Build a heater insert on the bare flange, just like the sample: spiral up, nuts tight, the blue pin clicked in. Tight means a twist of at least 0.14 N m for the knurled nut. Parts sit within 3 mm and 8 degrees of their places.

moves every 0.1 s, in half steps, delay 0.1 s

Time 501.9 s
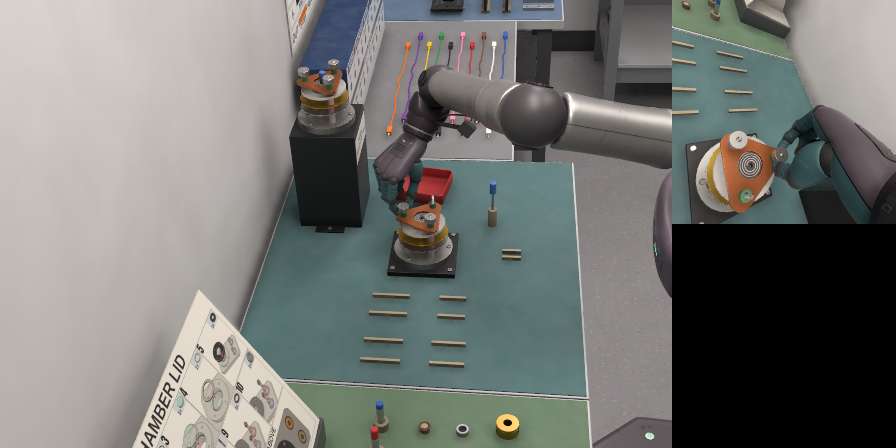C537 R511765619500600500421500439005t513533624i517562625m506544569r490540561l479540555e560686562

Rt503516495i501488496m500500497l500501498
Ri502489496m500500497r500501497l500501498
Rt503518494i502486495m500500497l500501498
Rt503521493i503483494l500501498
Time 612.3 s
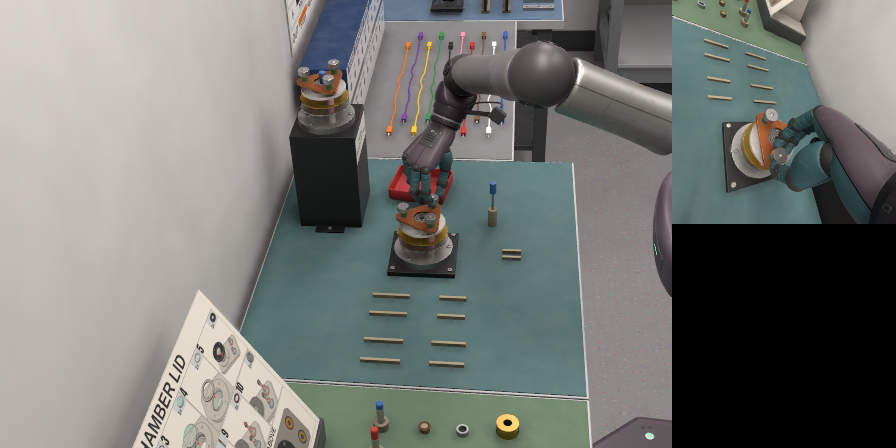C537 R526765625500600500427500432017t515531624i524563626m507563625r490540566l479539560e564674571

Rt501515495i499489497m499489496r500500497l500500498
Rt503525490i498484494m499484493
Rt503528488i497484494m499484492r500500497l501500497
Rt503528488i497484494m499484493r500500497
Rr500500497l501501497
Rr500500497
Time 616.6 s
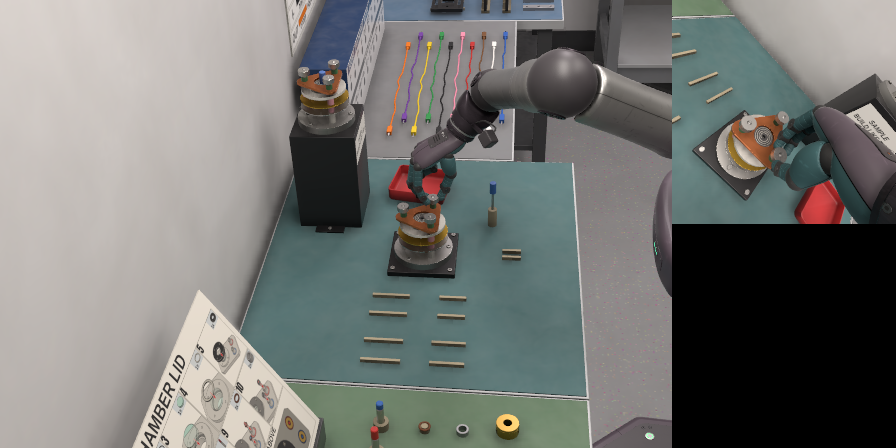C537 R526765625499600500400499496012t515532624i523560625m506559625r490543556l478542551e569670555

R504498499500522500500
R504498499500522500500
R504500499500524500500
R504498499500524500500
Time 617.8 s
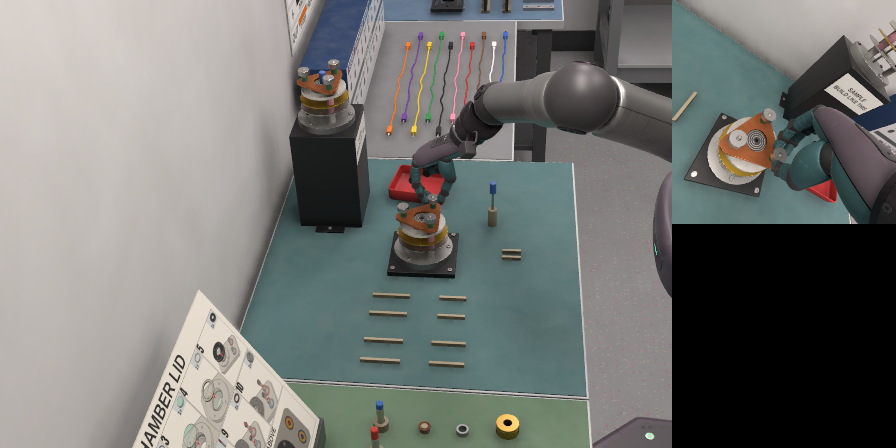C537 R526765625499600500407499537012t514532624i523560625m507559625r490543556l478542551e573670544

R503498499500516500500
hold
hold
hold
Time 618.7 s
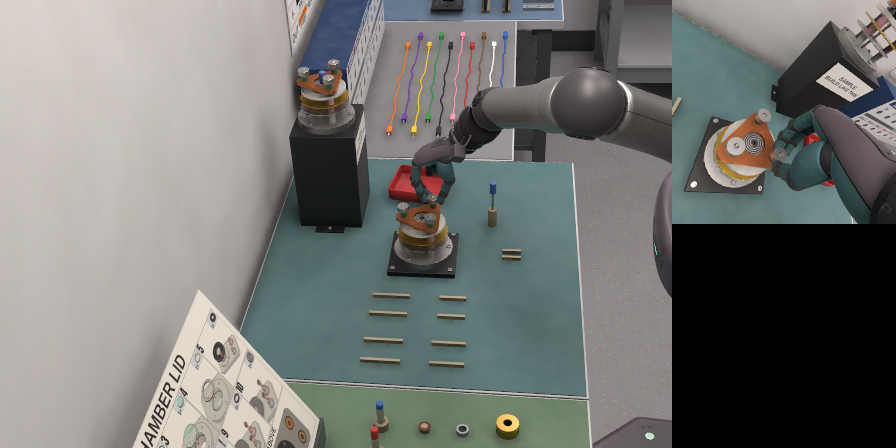C537 R526765625500600500414499551012t514532624i523560625m507559626r490543556l478542551e575670540

R503498499498522499500
R503500499498522499500
R503500499500524500500
R503500499500524500500
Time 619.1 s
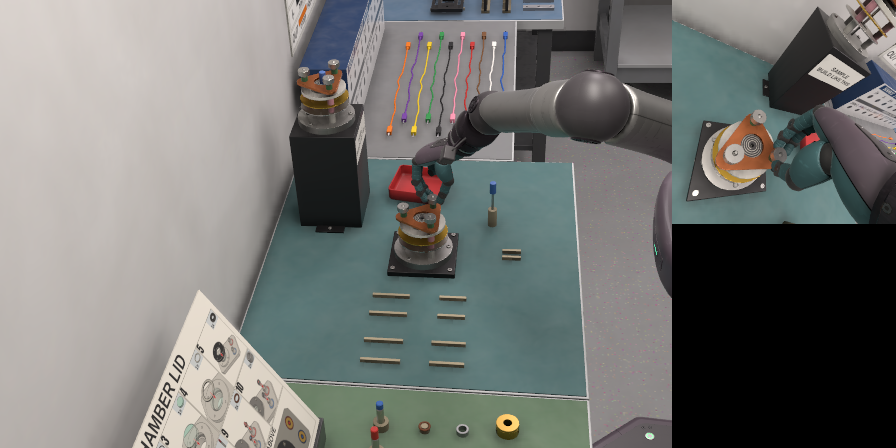C537 R526765625500600500422500562012t515532624i523560625m507559625r490543556l478542551e576671537

R503498499500524500500
R503498499500522500500
R503498499500522500500
R503500499500522500500
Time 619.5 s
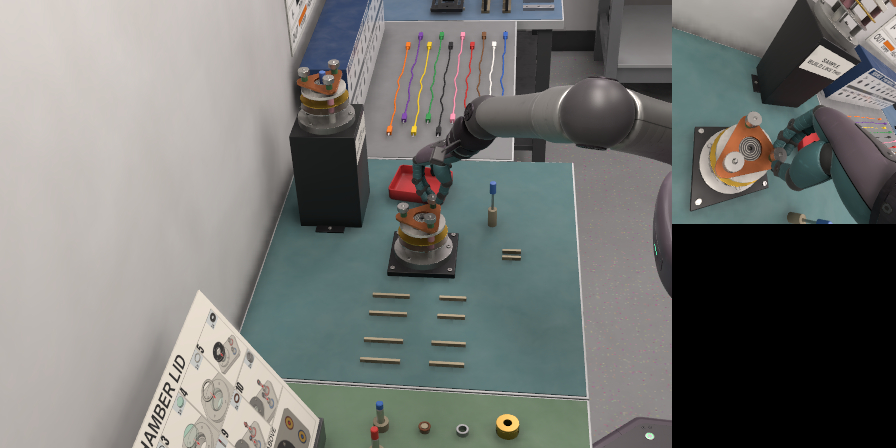C537 R526765625500600500431500573012t515532624i523560626m507559625r490543556l478542551e577672534

R503498499500524500500
R503498499500524500500
R503498499500524500500
R503500499500524500500
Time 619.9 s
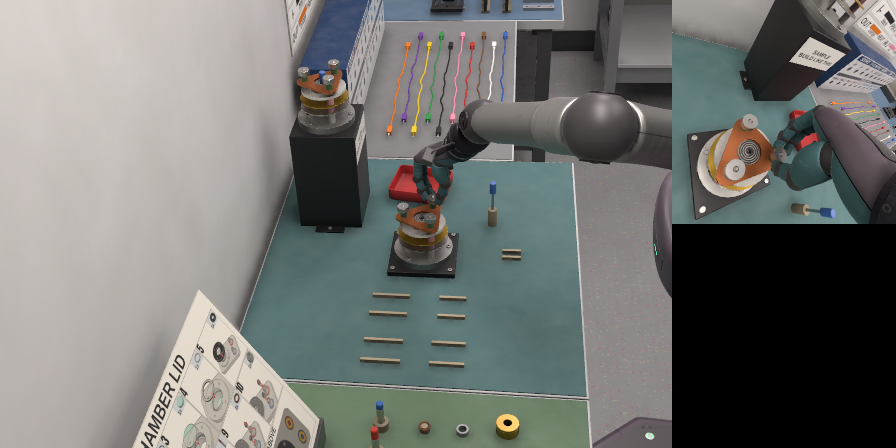C537 R526765625500600500442500582012t515532624i523560626m507559625r490543556l478542551e576677530

R503498499500524500500
R503498499497524501500
R502498501497522501500
hold
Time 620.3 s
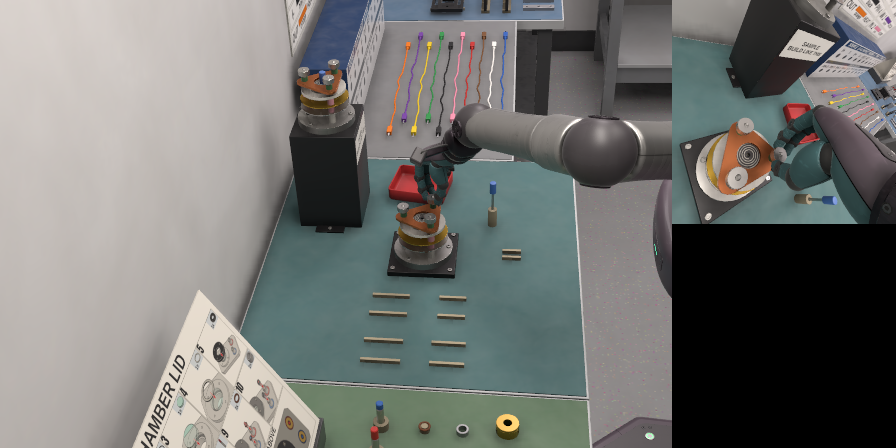C537 R526765625500600500454500589012t515532624i523560626m507559625r490543556l478542551e576683526

R503498499500508500500
hold
hold
hold
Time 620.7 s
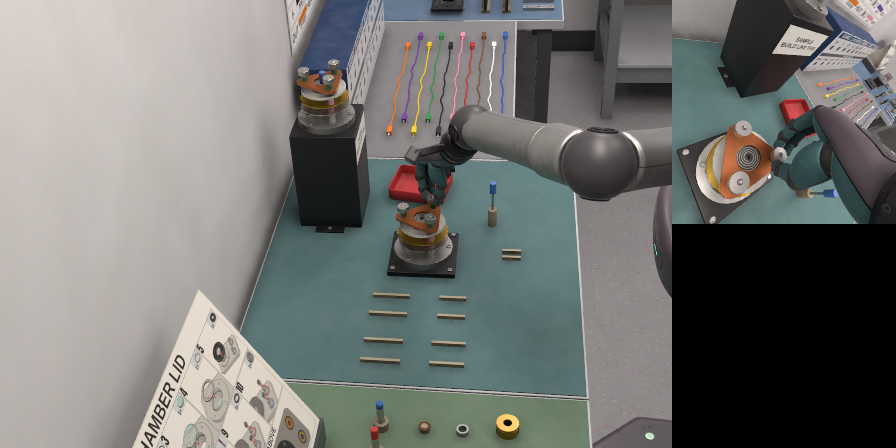C537 R526765625500600500459500591012t515532624i523560626m507559625r490543556l478542551e576685524

hold
hold
hold
hold
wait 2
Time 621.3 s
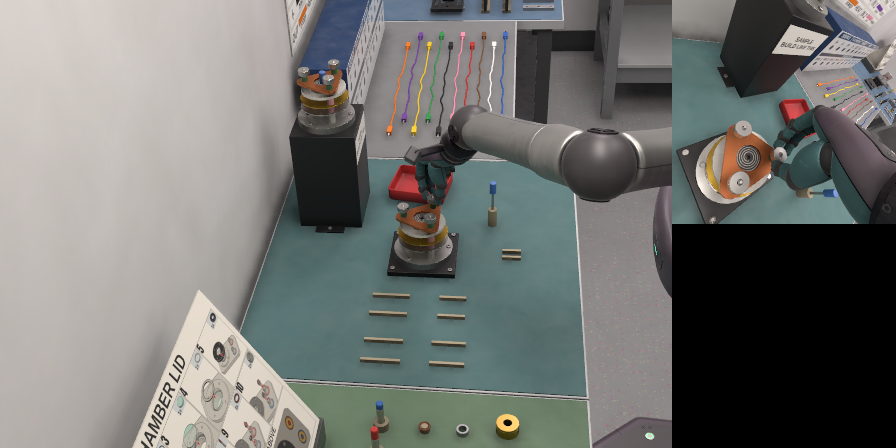C537 R526765625500600500459500591012t515532624i523560626m507559625r490543556l478542551e576685524

hold
hold
hold
Rt507528488
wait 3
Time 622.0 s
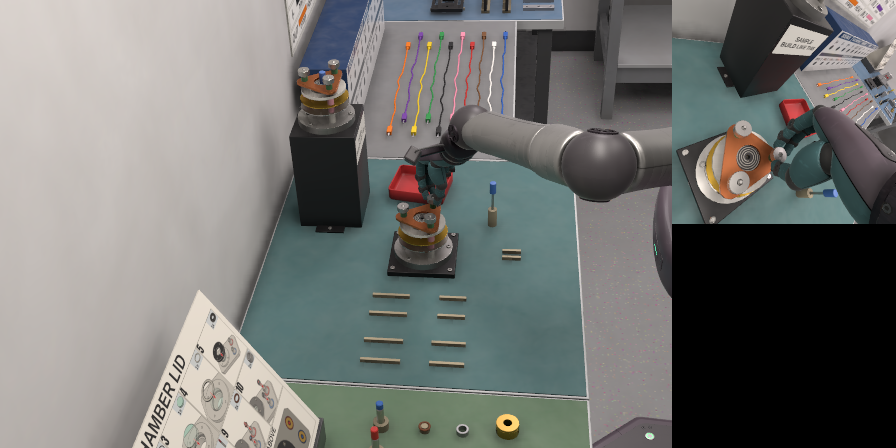C537 R526765625500600500459500591012t516532624i523560626m507559625r490543556l478542551e576685524

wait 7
Rt505526490i497483493m499486493
Rt502513496i499491497m499493497
Rt500499500i500501500m500501500
Rt500498500i500502500m500502500
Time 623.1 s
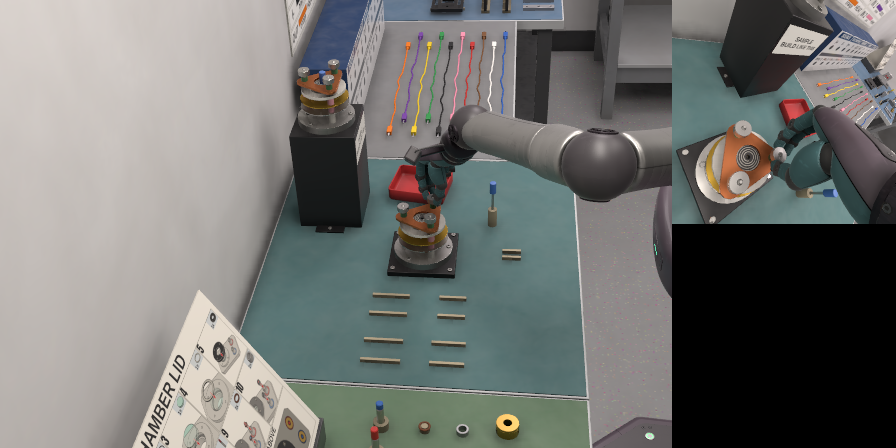C537 R526765625500600500459500591013t516532624i524561626m506559626r490543556l478542551e576685524

Rt500496500i499504500m500504500
Rt500489500i500510499m500512499r500498502l500499502
Rt500491500i500511499m500513499r500499504l500499503
R501500503i500507499m500509499r500498507l501498506
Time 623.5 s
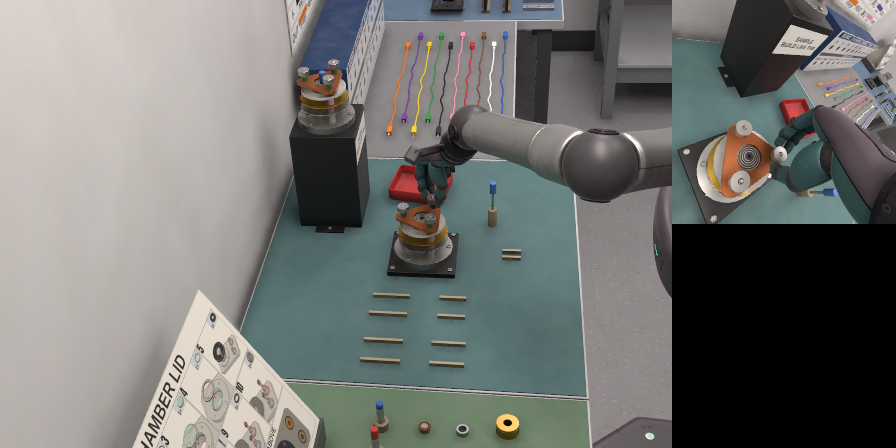C537 R526764624500600500459500591029t515525624i523569625m506568625r490542557l478541552e576685524

Ri500502500m500502500l500499504
R501500503500496500500r500500504
R504498501500492500500r500500502l500500502
R504498501500486500500i500499500m500499500r500500502e502480511
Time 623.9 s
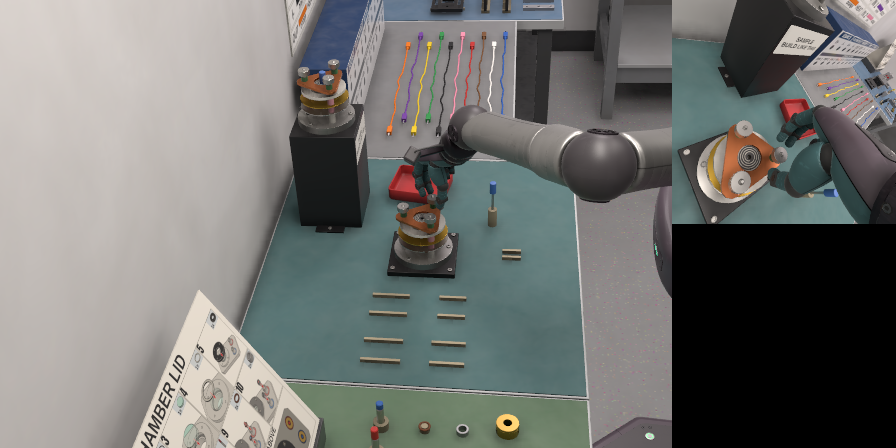C537 R526765624500600500458500591037t515521624i523573625m506573625r490541563l478540556e576684525

R504498501500478500500
R502500501500470500500r500500502l501500501
R502500501500464500500r500499501
R503498503500460500500r500499501l500500501e506434553
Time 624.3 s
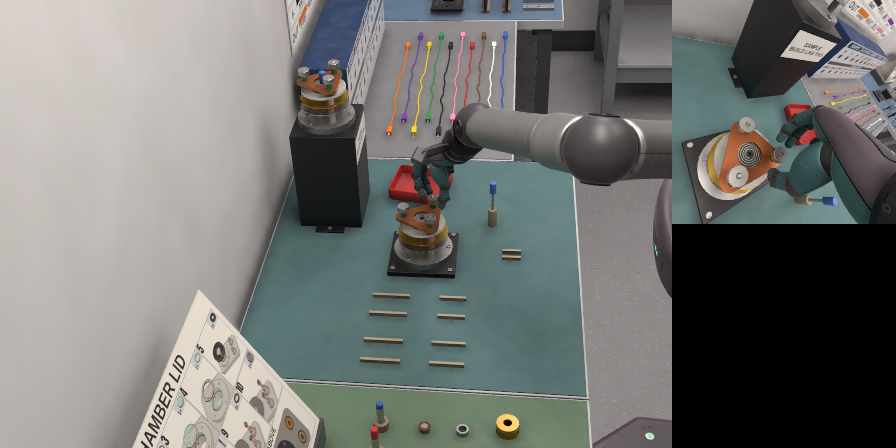C537 R526765624500600500445500584036t515521624i523572625m506572625r490541565l479540558e577676530

R504498501499458502500l500499501e504444553
R504498501499456502500e501458549
R504498501500456500500
R501498503500456500500
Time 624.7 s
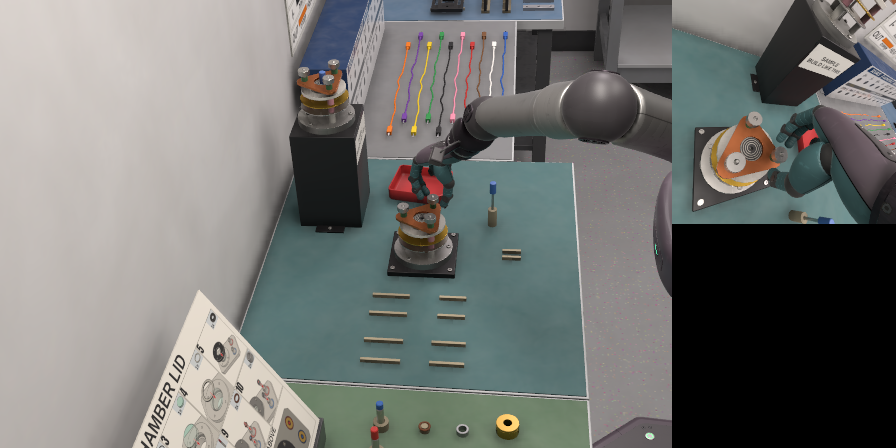C537 R526765624500600500426500567036t515521624i523572625m506572625r490540566l479539559e577667539

R501498503500456500500
R501498503499456502500
R502498501499456502500
R502498501499458502500
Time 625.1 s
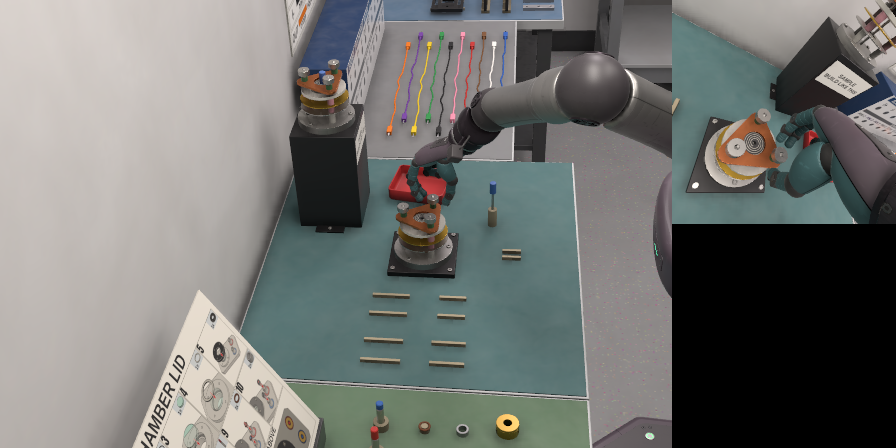C537 R526765624500600500411500545036t515521624i523572625m506572625r490540566l479539559e575666546

R502498501500458500500e484504532
R503498503500458500500
R503500503500456500500
R503500503500456500500
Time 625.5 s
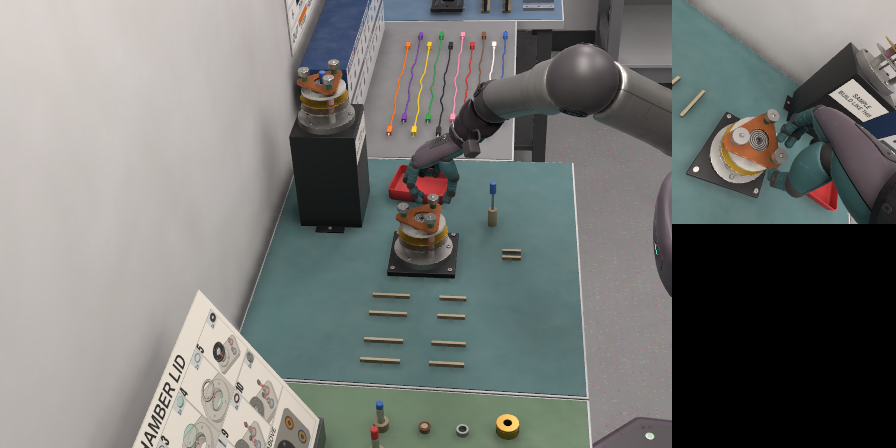C537 R526764624500600500402500520036t515521624i523572625m506572625r490540566l479539559e573666552

R504500501500456500500
R504500501500458500500
R502498501497458501500e484510537
R502498501497458501500
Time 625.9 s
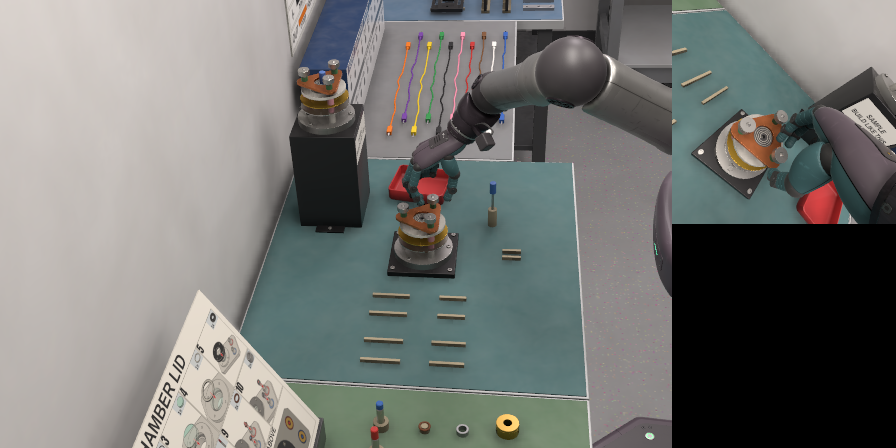C537 R526765624500600501400500493036t515521624i523572625m506572625r490540566l479539559e570666559

R502498501498458499500
R504500501500458500500
R501500503500458500500
R501498503500456500500e485516535
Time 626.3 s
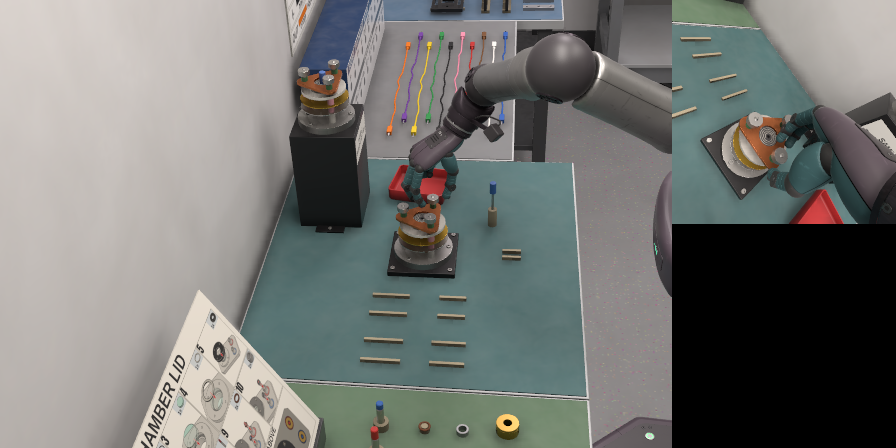C537 R526765624500600500405500467036t515521624i523572625m506572625r490540566l479539559e568668565

R502498501498456499500e486518531
R502500501498456499500e486518531
R502500501499458502500e489516530
R502498501499458502500
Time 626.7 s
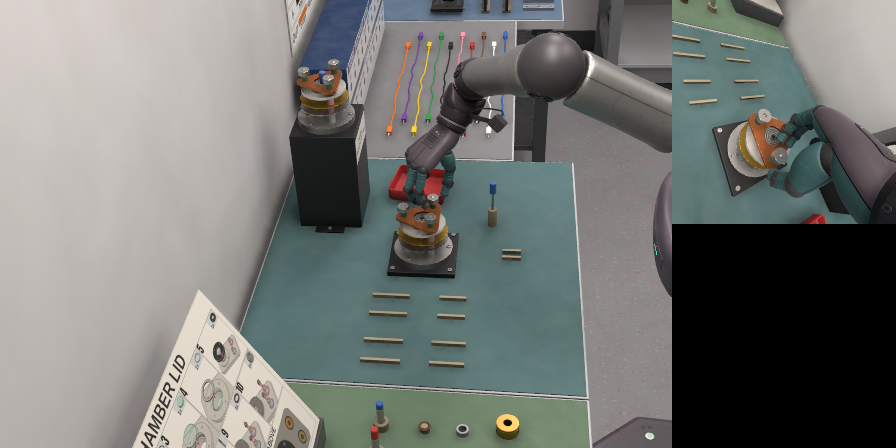C537 R526765624500600500418500443036t515521624i523572625m506572625r490540566l479539559e566671570

R504498501500458500500
R502498501500458500500
R502498501500458500500
R502500501498456499500e488522521
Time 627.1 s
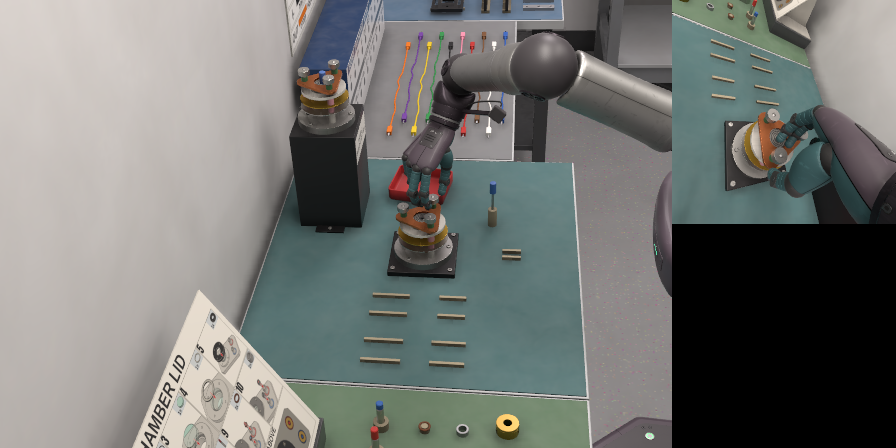C537 R526765625500600500435500424036t515521624i523572625m506572625r490540566l479539559e565673575

R502500501498456499500
R502500501498460499500
R502498501500464500500
R502498501500472500500
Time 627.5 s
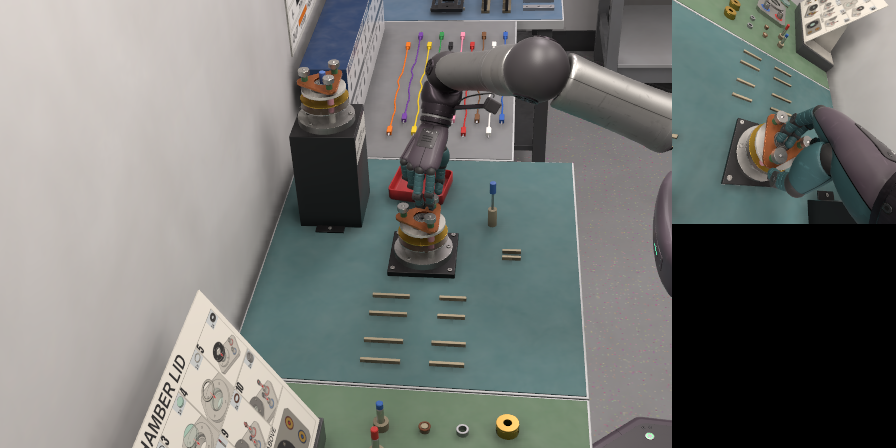C537 R526765625500600500457500410036t515521624i523572625m506572625r490540566l479539559e563676578

R502498501500480500500
R503498499500488500500
hold
hold
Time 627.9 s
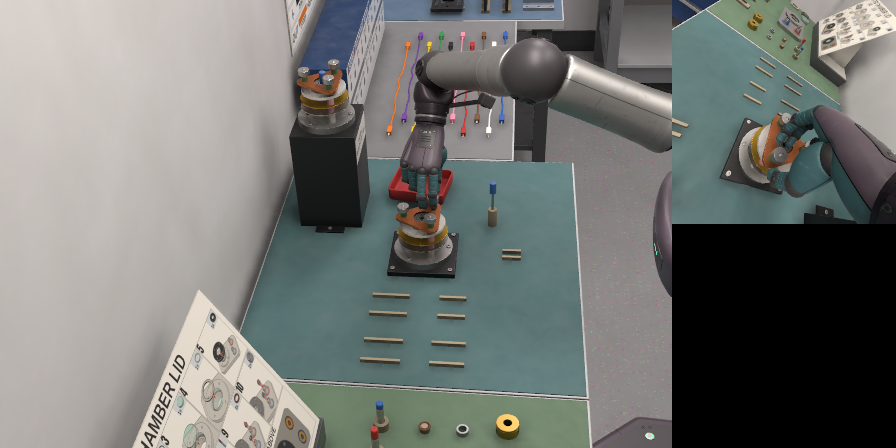C537 R526765625500600500468500405036t515521624i523572625m506572625r490540566l479539559e563677579

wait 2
R502500501m500499500
R501500503t500503500i500499500
Rt500509499i500496500m500496499r500500498l500500499
R501500503t500504500m500496500r500500501l500500501
Rt500503500i500496500m500496500r500500501l500500501
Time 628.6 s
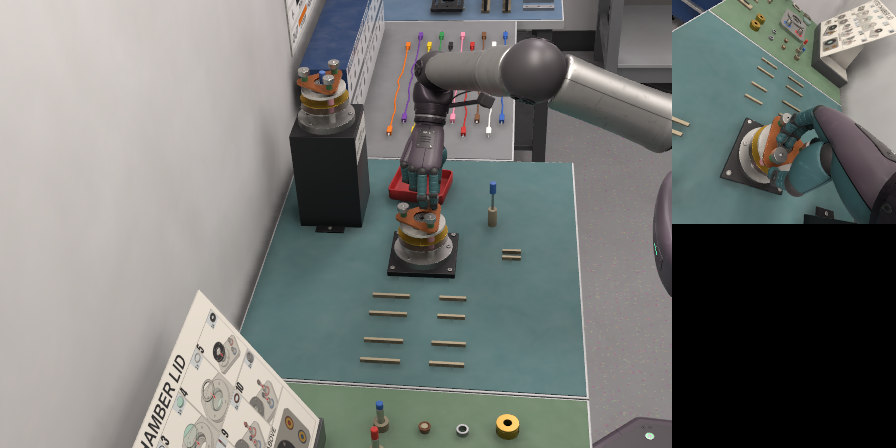C537 R526765625500600500469500405029t515526624i523570625m506570625r490540565l479539559e563677579

Rt500502501i500496500m500496501r500500501
Ri500496500m500496500
Rt500503500i500496500m500495500
Rt499504500i500496500m500495500
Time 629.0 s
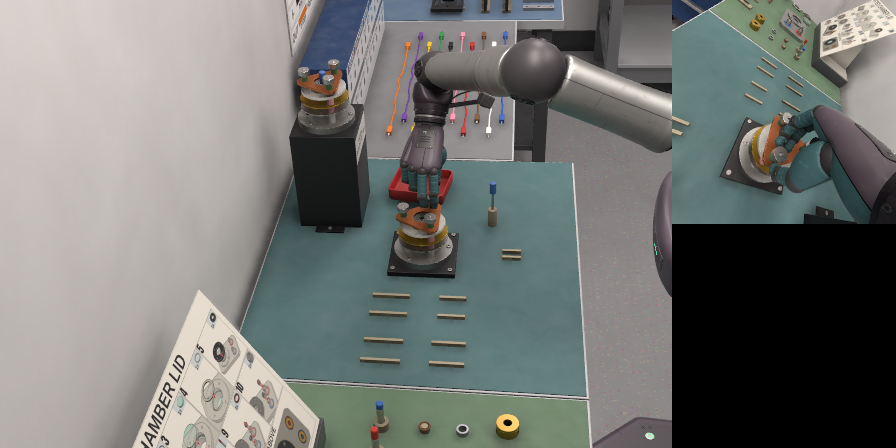C537 R525765625500600500469500405022t516528624i523565625m506565625r490540566l478539560e563677580

Rt499504500i500496500m500495500
Rt500504500i500496500m500495500
Rt500502499i500499499m500498499
Rt501514496i499494498m500494497r500500498l501500498
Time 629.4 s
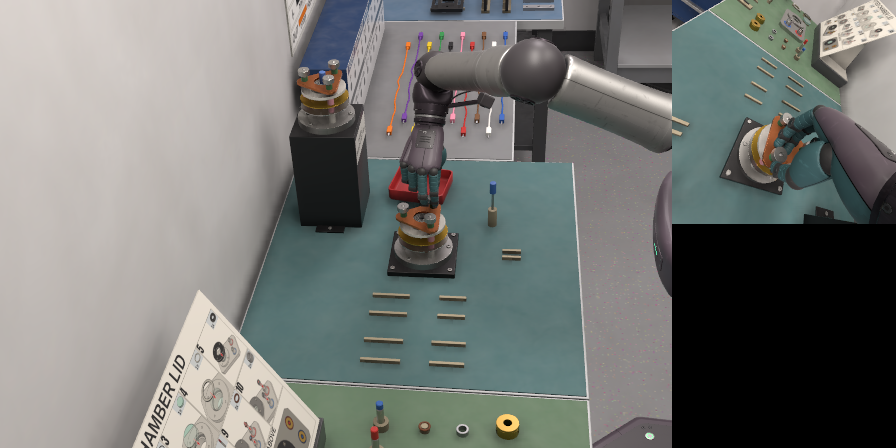C537 R525765625500600500469500405016t515531624i524562625m506561626r490540566l478539560e563677580

Rt503525490i498489496m499489494r500500497l501500497
Rt504530487i498485495m499486493r500500497
Rt504528488r500500497l501500497
R503498499i498485494m499486493r500500497
Rr500500497l501500498
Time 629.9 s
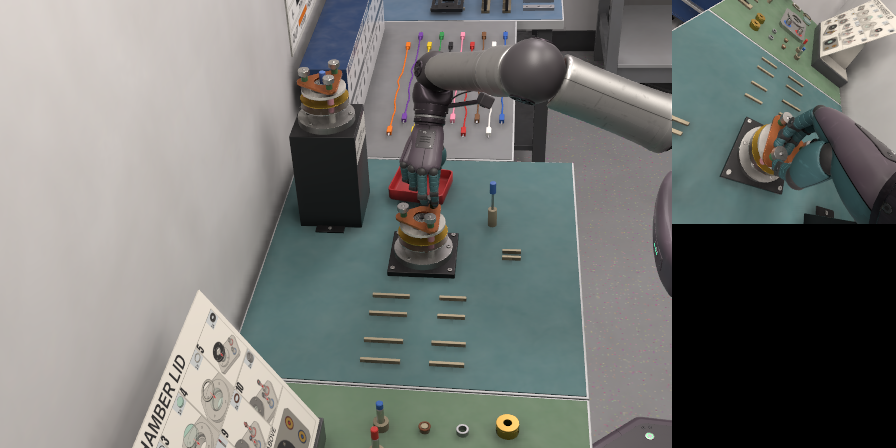C537 R525765625500600500469500405012t515534624i524562625m506560625r490540562l479539556e563677580

Rr500500497l500500498
hold
Rt505528488r500501497l500500498
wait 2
R501498498m500487494r500501498l500501499
hold
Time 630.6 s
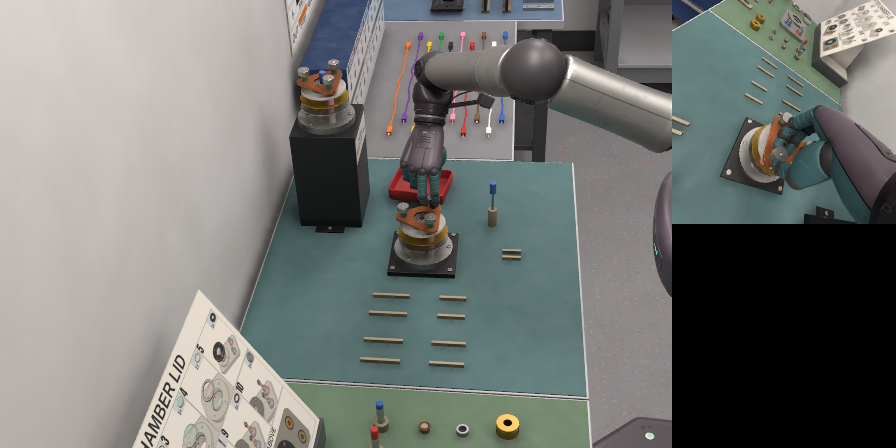C537 R525765625501600500469500405011t514533624i525561625m505559624r490541557l479540552e563677580

hold
R501498498499508502500r499501499l500501499e498502493
R501498498499518502500
R503498499500524500500
R503496499500526500500
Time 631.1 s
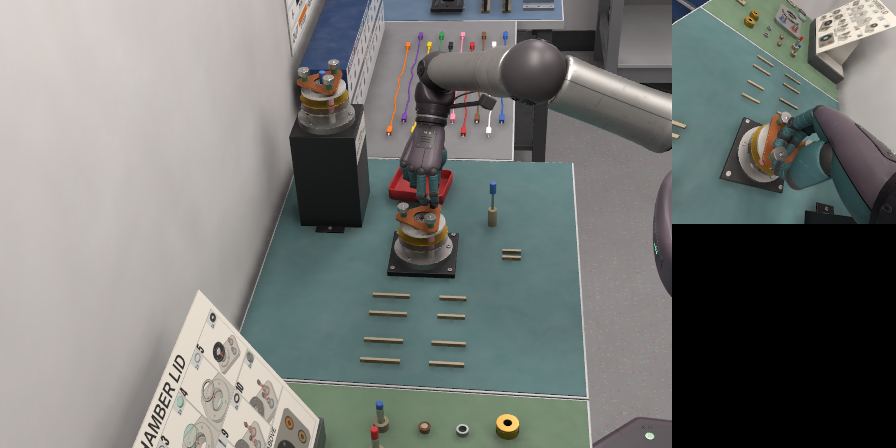C537 R525765625500600500461500408011t514533624i525561625m505559625r490542556l478541551e563677578

R503496499500526500500
R503498499500526500500t507529488i496486495r500501500l500501500
R503498497500526500500
R503498497500526500500
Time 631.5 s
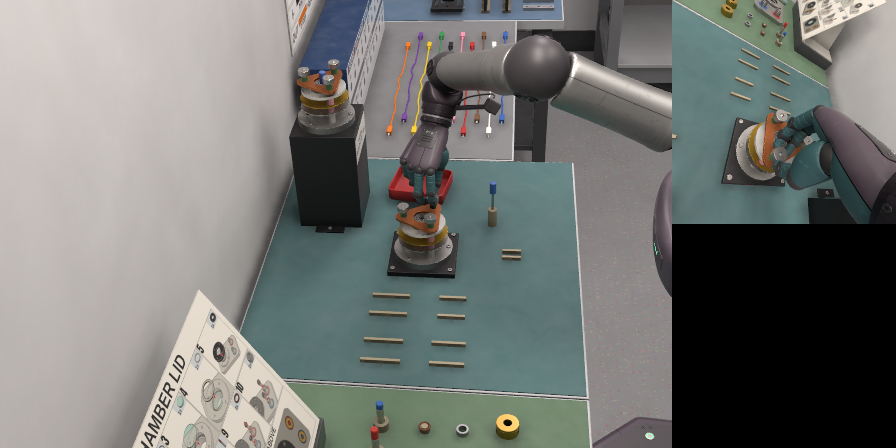C537 R525765625500600500447500415011t513534624i523561625m505559625r490543556l478542551e564675577

R503498499500528500500e504494484
R501498498500526500500e504494482
R501498498500526500500e504494482
R501498498500526500500e504492482
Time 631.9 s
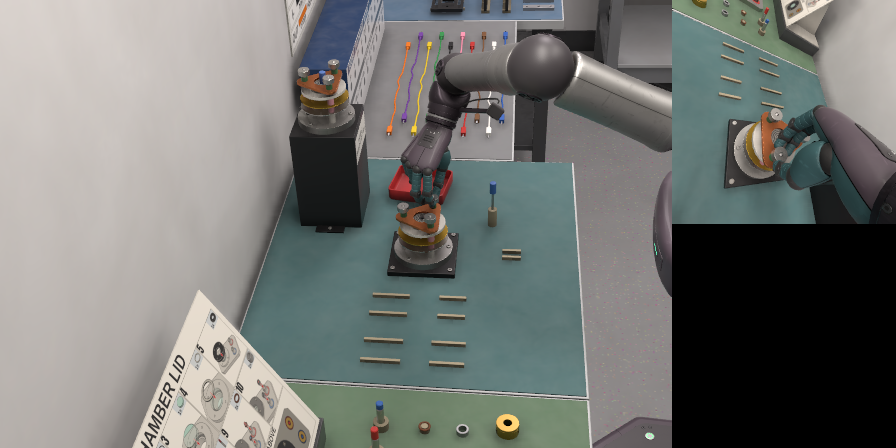C537 R526765625500600500434500425011t513533624i523561625m505559625r490543556l478542551e565673574

R501498498500528500500t509529487
R503498499500528500500
R503498499499526502500
R503498499499526502500
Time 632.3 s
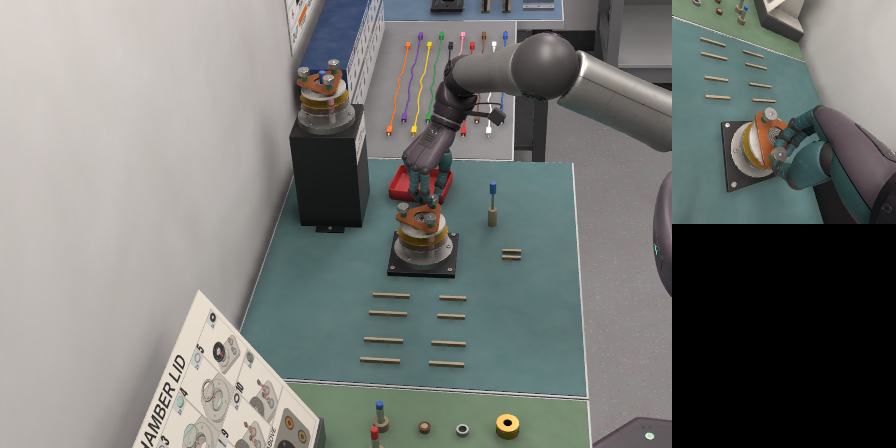C537 R526765625500600499423500436011t514533624i523561625m505559624r490543556l478542551e566671572

R501498496502526501500
R501498496500526500500
R501498496500526500500e504496476
R501498496500526500500
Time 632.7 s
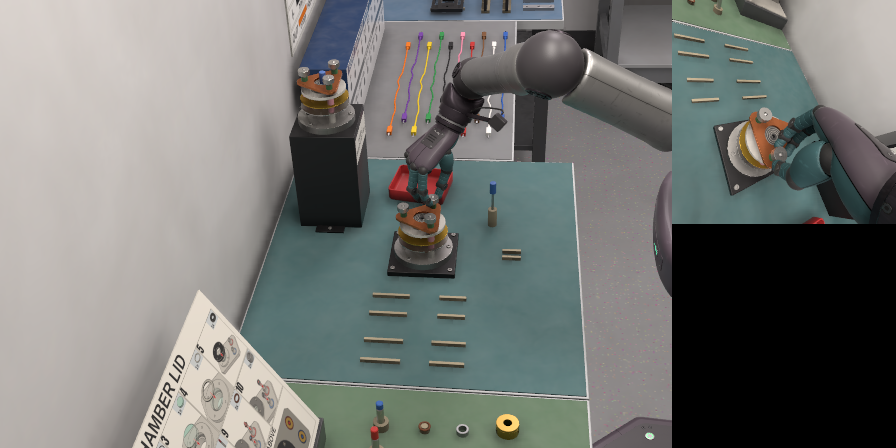C537 R526765625500600499414500449011t514533624i523561625m505559624r490543556l478542551e567670569

R501498496500528500500
R501498498500528500500
R501498498500526500500
R501498496500526500500
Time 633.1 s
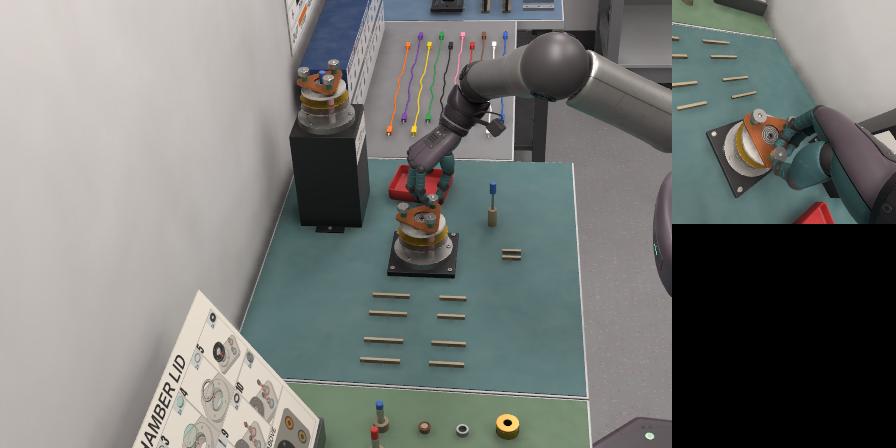C537 R526765625500600500407500464011t514533624i523561625m505559624r490543556l478542551e568668566

R501498496500526500500
R501498496500526500500
R501498496502526501500e506498472
R501498496502528501500e504498472
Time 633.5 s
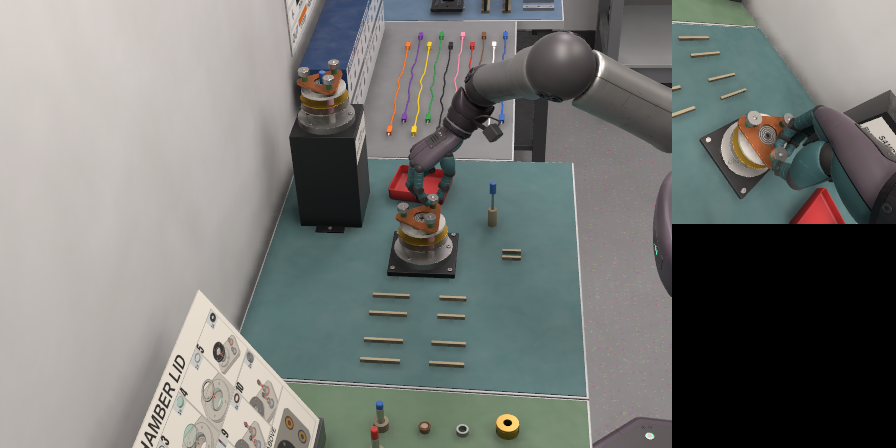C537 R526765625500600500402500479011t514533624i523561625m505559624r490543556l478542551e569667562

R501498496500528500500e506498472
R501498498500526500500i498484494e506498477
hold
R501496498499508502500
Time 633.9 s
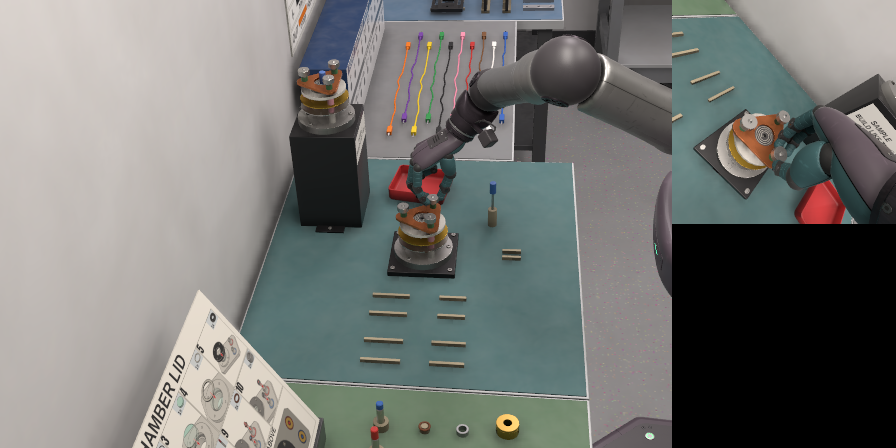C537 R526765625500600500400500493011t513534624i524561625m505559624r490543556l478542551e570667558

hold
hold
hold
hold
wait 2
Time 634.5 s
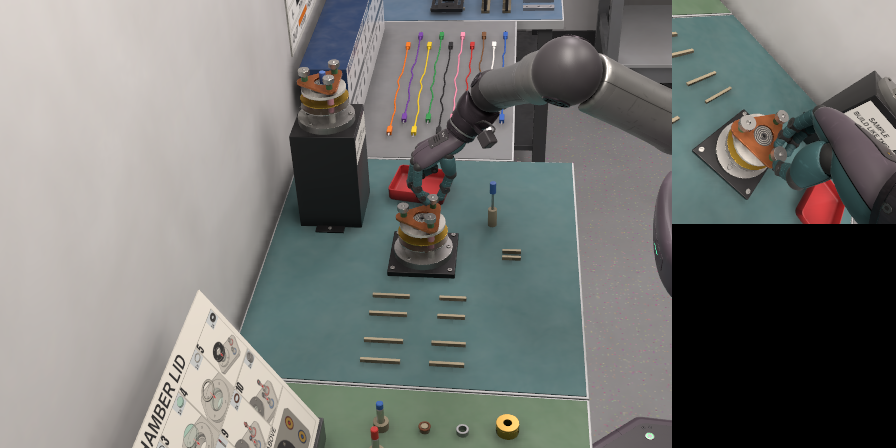C537 R526765625500600499400500494011t513534624i524561625m505558624r490543556l478542551e570667558

hold
hold
hold
Rt509529487m501489495
hold
